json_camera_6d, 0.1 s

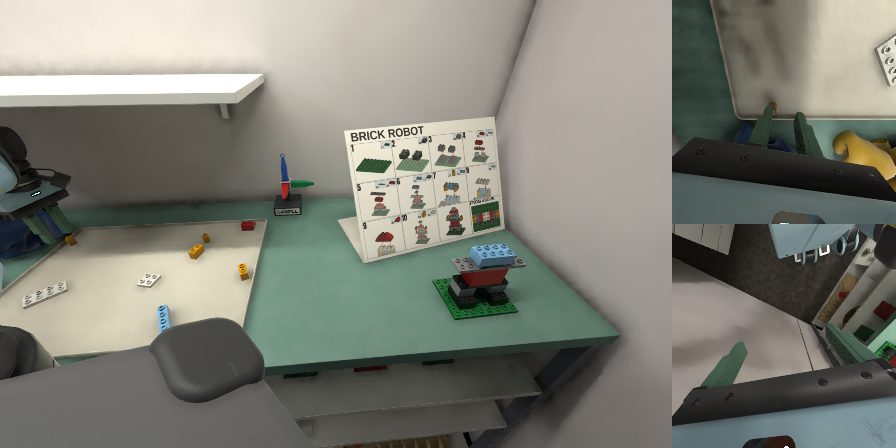R 314 197 -122, 0 82 57, -71 -40 58, 110. L -662 22 605, 0 82 57, -13 56 -82, 30. Base. Head 45 35. Camera 417, 0 -82 -57
{"right": {"position": [0.314, 0.197, -0.122], "rotation": [-0.707, 0.405, -0.579, -0.707, -0.404, 0.580], "gripper": 0.110}, "left": {"position": [-0.662, 0.022, 0.605], "rotation": [0.992, 0.074, -0.106, -0.129, 0.561, -0.818], "gripper": 0.030}, "base": [0.000, 0.000, 0.000], "head": [0.786, 0.609]}

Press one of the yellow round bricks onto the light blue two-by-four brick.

{"right": {"position": [0.314, 0.197, -0.122], "rotation": [-0.707, 0.405, -0.580, -0.707, -0.404, 0.580], "gripper": 0.110}, "left": {"position": [-0.663, 0.021, 0.607], "rotation": [0.991, 0.084, -0.107, -0.136, 0.559, -0.818], "gripper": 0.030}, "base": [0.000, 0.000, 0.000], "head": [0.786, 0.609]}
